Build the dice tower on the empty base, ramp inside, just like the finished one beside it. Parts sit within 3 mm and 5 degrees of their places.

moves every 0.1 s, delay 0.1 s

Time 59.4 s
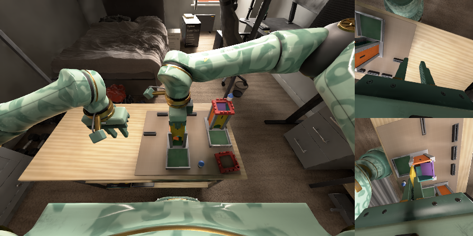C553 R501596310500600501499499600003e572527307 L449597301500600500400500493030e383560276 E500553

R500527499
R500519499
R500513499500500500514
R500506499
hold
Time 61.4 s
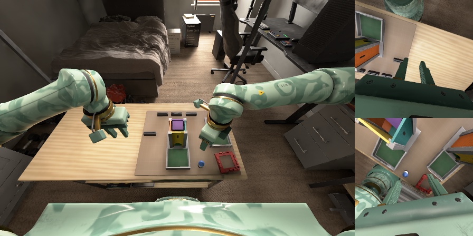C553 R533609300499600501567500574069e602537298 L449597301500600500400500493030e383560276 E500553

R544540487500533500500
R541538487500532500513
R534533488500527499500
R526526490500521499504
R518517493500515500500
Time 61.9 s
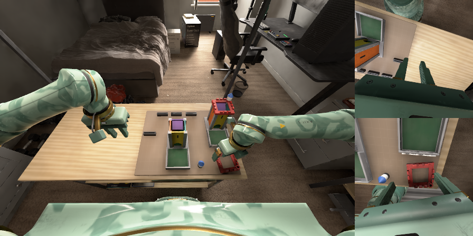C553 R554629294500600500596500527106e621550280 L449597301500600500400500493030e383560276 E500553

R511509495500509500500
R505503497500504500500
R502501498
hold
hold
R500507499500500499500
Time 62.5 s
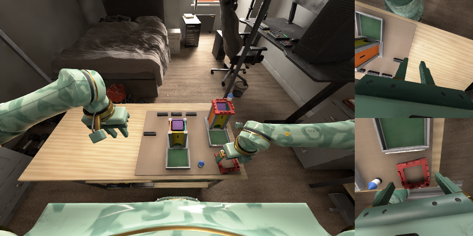C553 R559633292500600500599500515106e625553274 L449597301500600500400500493030e383560276 E500553

R500516499
R500520499
R499519499
R500515500
R501510500501501500460
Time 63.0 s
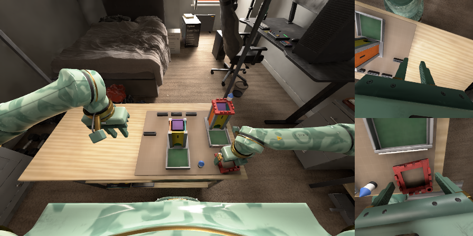C553 R559640291501600500599499515106e623557275 L449597301500600500400500493030e383560276 E500553

R501505499500501500460
R500501499500500500460
R500500500500500500490
R500499500500500500490
R500493500500500500490
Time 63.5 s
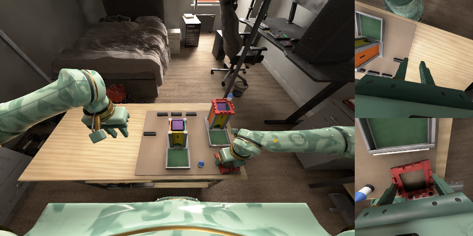C553 R559643292501600500599499514087e623558275 L449597301500600500400500493030e383560276 E500553

R498484499500499500500
R487471495500492500500e496486511
R474461491500485500500
R463455488500479500500
R458454486499475500500
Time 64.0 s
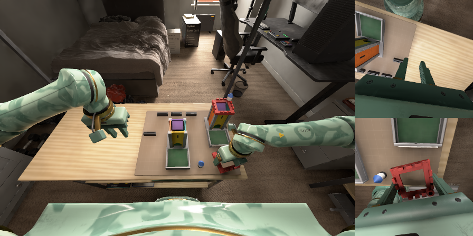C553 R552629289501600501596499529087e621553279 L449597301500600500400500493030e383560276 E500553

R456453485499474499500
R455452485499473500500
R454453488500473500500
R454455494500471500500
R454463510499468500500
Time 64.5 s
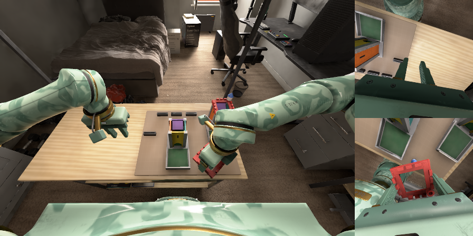C553 R528604282501600501571498571087e600542299 L449597301500600500400500493030e383560276 E500553

R456474529499467500500
R462489545499469501500
R469500555500472501500
R475506555501476501500
R478508548501479501500
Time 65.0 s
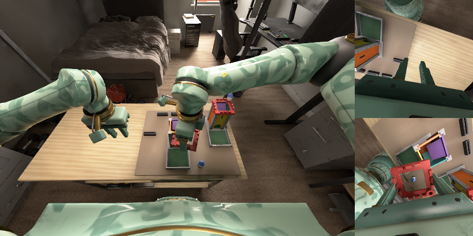C553 R508596302501600500522500598087e580530306 L449597301500600500400500493030e383560276 E500553

R483507536501483501500
R488505526501488501500
R495507515501494501500
R499509506501498500500
R501506501
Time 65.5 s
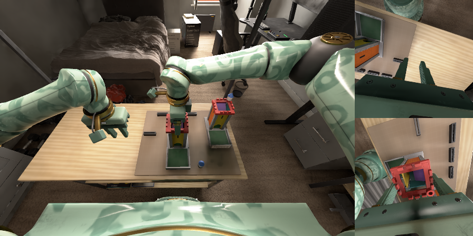C553 R501601317500600500500500600087e572530308 L449597301500600500400500493030e383560276 E500553

R500502500
hold
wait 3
R501501500
R502504501
R502506501
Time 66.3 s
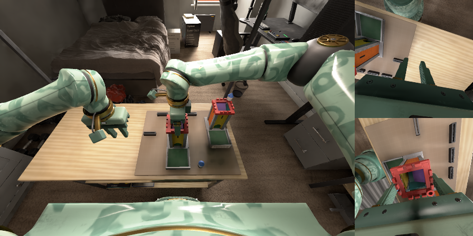C553 R501602317500600501499499600087e571531308 L449597301500600500400500493030e383560276 E500553

R501507500
R500505499
R500503499
hold
hold
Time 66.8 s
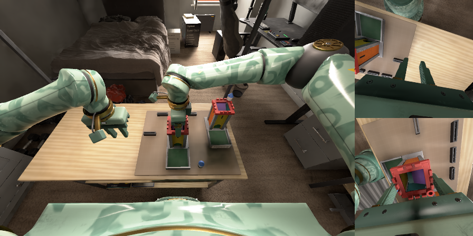C553 R502605318500600501499499600087e571533308 L449597301500600500400500493030e383560276 E500553

hold
R500501500
R500503500500500500515
hold
hold
hold
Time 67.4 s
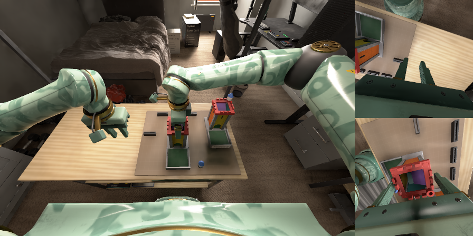C553 R502606318500600501499499600102e571534308 L449597301500600500400500493030e383560276 E500553

hold
R500496499
R500491499 L502500499
R500484500 L509500499
R503479498500498500500 L517500500
R514477485500489500500 L526500500
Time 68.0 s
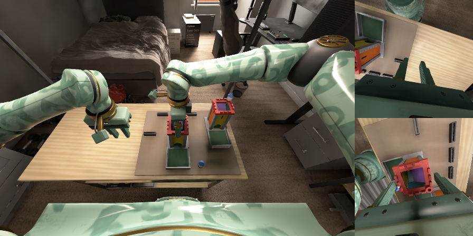C553 R502601318500600501499499600102e572531308 L451597301500600500400500493030e385560278 E500553

R525477470500479500500 L531500500
R534479458500471500500 L526500500e522503518
R538483451500466500495 L517499500e515503511
R538493451500461500500 L508499500
R536505457499459500483
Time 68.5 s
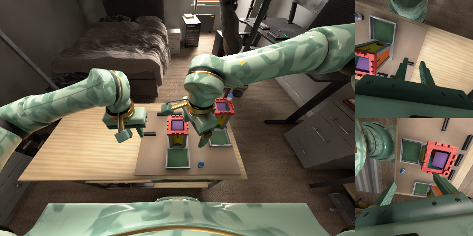C553 R517591299499600502453498588097e586522303 L463597302500600500400500493030e394561287 E500553

R527525470499459499500
R517543483499459499482
R507555492499461499500
R502559497500465500488
R501554499500470500500
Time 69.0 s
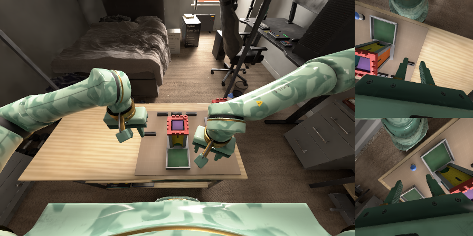C553 R527611288499600500406499533051e594527301 L463597302500600500400500493030e395561288 E500553

R501545499500476500496
R501531499501484500500
R500520500501490500500
R500509500500495500500
hold
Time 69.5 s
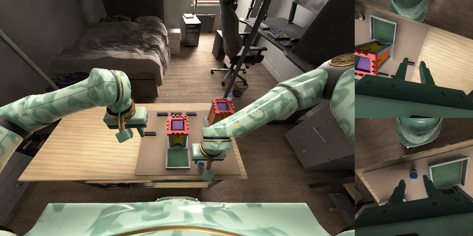C553 R528629287499600500400499499046e588537304 L463597302500600500400500493030e395561288 E500553

hold
hold
R500507500
R500516500
R500520500
R500519501
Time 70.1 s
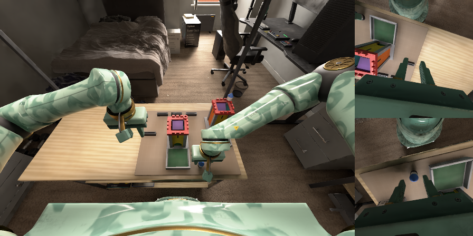C553 R528633288499600500400499499046e588540304 L463597302500600500400500493030e395561288 E500553

R500515500
R500510500500500500492
hold
R500501500
hold
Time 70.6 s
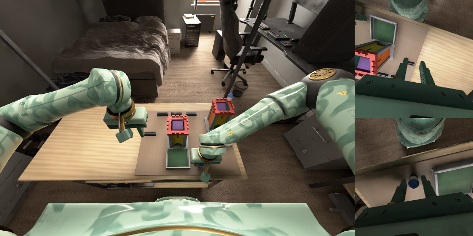C553 R528640288499600500400499499038e586545304 L463597302500600500400500493030e395561288 E500553

R500500499500500501462
hold
hold
hold
R500498500
R500491500
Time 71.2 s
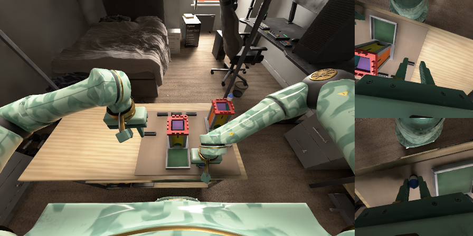C553 R528640288498600500400498499023e587545304 L463597302500600500400500493030e395561288 E500553

R500481502
R500466509
R500454517
R500446523
R499443526
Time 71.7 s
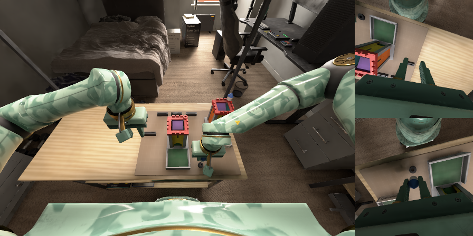C553 R528626292498600500400498499023e590535304 L463597302500600500400500493030e395561288 E500553

R498442527500500499500
R496443529
R489448534
R481455540
R472476541
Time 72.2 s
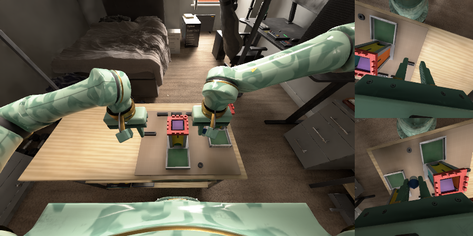C553 R525597307499600500400499499023e592514299 L463597302500600500400500493030e395561288 E500553

R466496538
R470505531
R479507521
R490509511
R497510504
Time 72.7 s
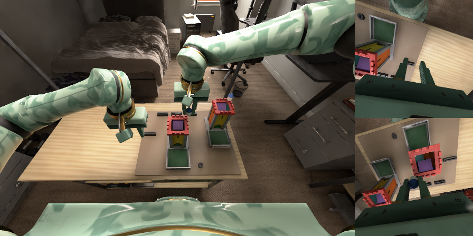C553 R511592325499600499400499499023e577514304 L463597302500600500400500493030e395561287 E500553

R499507502
hold
R500500499
hold
hold
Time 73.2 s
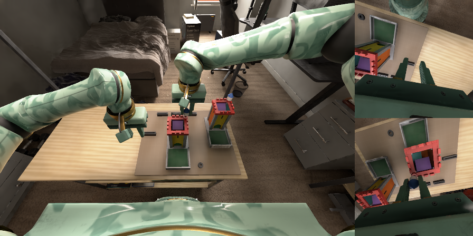C553 R510595326499600500400499499023e575516305 L463597302500600500400500493030e395561288 E500553

hold
hold
R500501500500500502500
R499503501500500503500
R498506500
R498507500
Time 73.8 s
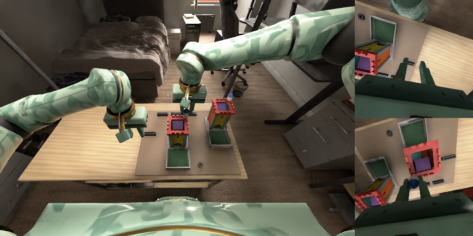C553 R510596327496600500400496499023e576517305 L463597302500600500400500493030e395561288 E500553

R499505499
R500502500
hold
R500500500
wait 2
R501502499
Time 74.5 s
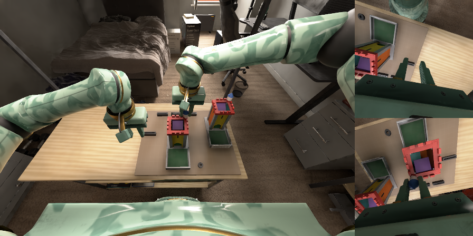C553 R509598327496600500400496499023e576519305 L463597302500600500400500493030e395561288 E500553

R501504499500500500519
R501504499
hold
hold
R500498500
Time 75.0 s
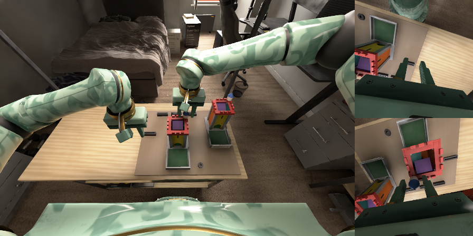C553 R509600326496600500400496499042e576520306 L463597302500600500400500493030e395561288 E500553

R500493500
R499486499
R499476499
R502468498
R512461492
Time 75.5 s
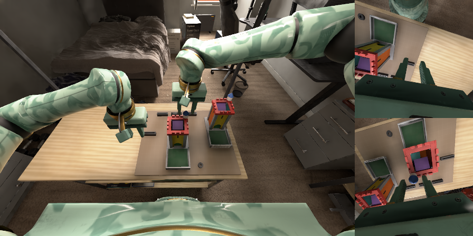C553 R509592326496600500400496499042e577516305 L463597302500600500400500493030e395561288 E500553

R524461483500499499500
R537475475
R545494470500500498500
R542508471
R534513475
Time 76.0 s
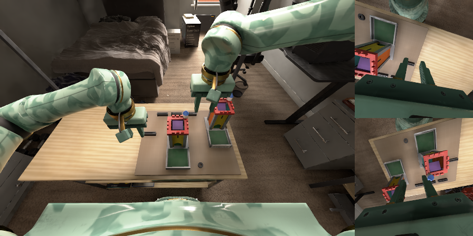C553 R526580316498600501400498499042e592507296 L463597302500600500400500493030e395561288 E500553

R523511483499500499500
R514507490
R507503495
hold
hold
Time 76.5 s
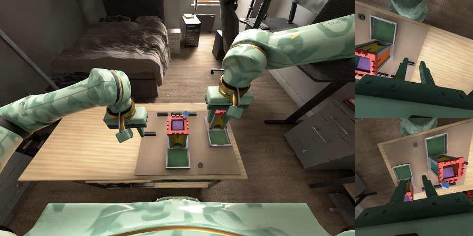C553 R535584309498600501400498498042e603509291 L463597302500600500400500493030e395561288 E500553

hold
hold
hold
hold
hold
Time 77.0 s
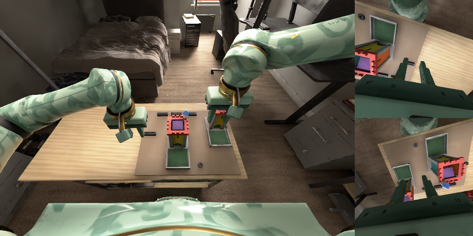C553 R535584309498600500400498499042e603509291 L463597302500600500400500493030e395561288 E500553

hold
hold
hold
hold
hold
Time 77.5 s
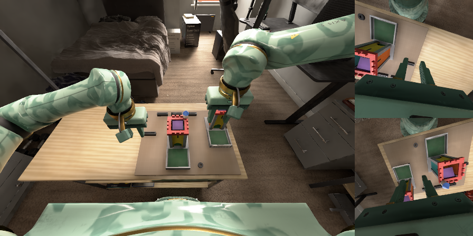C553 R535584309498600500400498499042e603509291 L463597302500600500400500493030e395561288 E500553

done
